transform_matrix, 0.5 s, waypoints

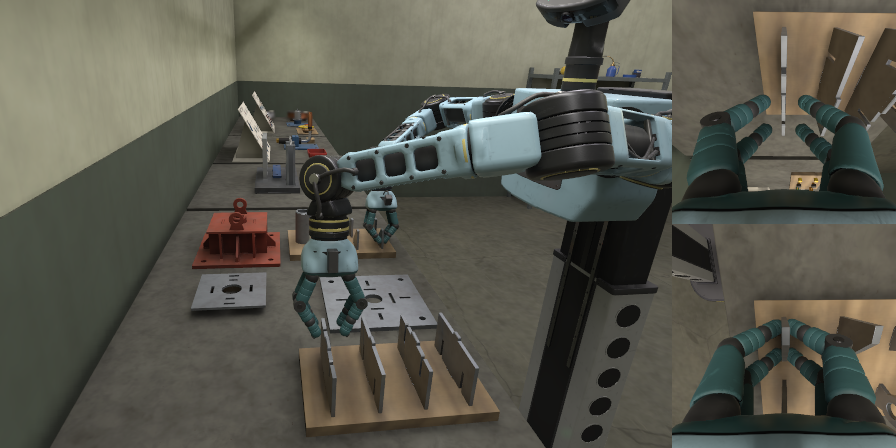R 361 -269 41, 0 23 -97, 100 0 0, 0, tips 19 -7 130, 19 8 131, -19 8 130, -19 -8 130. L 577 261 125, 0 21 -98, -100 0 0, 28, tips 19 22 131, 19 -22 131, -19 -22 131, -19 22 131. Base. Camera 659 820 498, -14 -93 -35, -99 14 3
right matrix: 0.003 1.000 -0.003 0.361 0.973 -0.003 0.232 -0.269 0.232 -0.004 -0.973 0.041; gripper: 0.000; thumb: 0.019 -0.007 0.130; index: 0.019 0.008 0.131; middle: -0.019 0.008 0.130; ring: -0.019 -0.008 0.130
left matrix: -0.004 -1.000 0.002 0.577 -0.978 0.004 0.208 0.261 -0.208 -0.001 -0.978 0.125; gripper: 0.028; thumb: 0.019 0.022 0.131; index: 0.019 -0.022 0.131; middle: -0.019 -0.022 0.131; ring: -0.019 0.022 0.131
base: 0.000 0.000 0.000

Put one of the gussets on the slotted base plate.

right matrix: 0.003 1.000 -0.002 0.373 0.973 -0.003 0.232 -0.239 0.232 -0.003 -0.973 0.082; thumb: 0.019 0.013 0.119; index: 0.019 -0.023 0.109; middle: -0.019 -0.023 0.109; ring: -0.019 0.022 0.110
left gripper: 0.029; index: 0.019 -0.023 0.132; middle: -0.019 -0.023 0.132; ring: -0.019 0.022 0.132
